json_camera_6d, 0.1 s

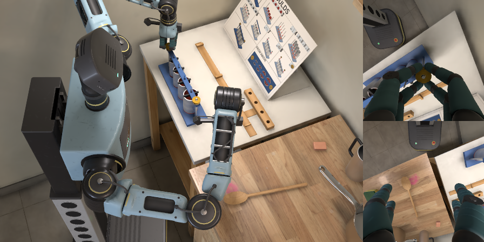R 124 58 1475, -1 53 85, -1 -85 53, 112, tips 19 -66 131, 19 66 131, -19 66 131, -19 -66 131. L -48 -292 1841, 0 53 85, 19 -83 52, 2, tips 19 9 131, 19 -9 130, -19 -7 130, -19 9 130. Base. Camera 1550, 0 -53 -85
{"right": {"position": [0.124, 0.058, 1.475], "rotation": [-1.000, 0.005, -0.009, -0.009, -0.847, 0.531], "gripper": 0.112, "thumb": [0.019, -0.066, 0.131], "index": [0.019, 0.066, 0.131], "middle": [-0.019, 0.066, 0.131], "ring": [-0.019, -0.066, 0.131]}, "left": {"position": [-0.048, -0.292, 1.841], "rotation": [-0.983, -0.160, 0.095, 0.186, -0.832, 0.522], "gripper": 0.002, "thumb": [0.019, 0.009, 0.131], "index": [0.019, -0.009, 0.130], "middle": [-0.019, -0.007, 0.130], "ring": [-0.019, 0.009, 0.130]}, "base": [0.000, 0.000, 0.000]}

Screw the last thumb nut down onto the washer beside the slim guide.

{"right": {"position": [0.123, 0.058, 1.475], "rotation": [-1.000, 0.005, -0.008, -0.009, -0.848, 0.530], "gripper": 0.112, "thumb": [0.019, -0.066, 0.131], "index": [0.019, 0.066, 0.131], "middle": [-0.019, 0.066, 0.131], "ring": [-0.019, -0.066, 0.131]}, "left": {"position": [-0.049, -0.291, 1.841], "rotation": [-0.653, -0.644, 0.398, 0.757, -0.551, 0.351], "gripper": 0.000, "thumb": [0.018, 0.007, 0.130], "index": [0.019, -0.007, 0.129], "middle": [-0.019, -0.006, 0.129], "ring": [-0.019, 0.007, 0.129]}, "base": [0.000, 0.000, 0.000]}
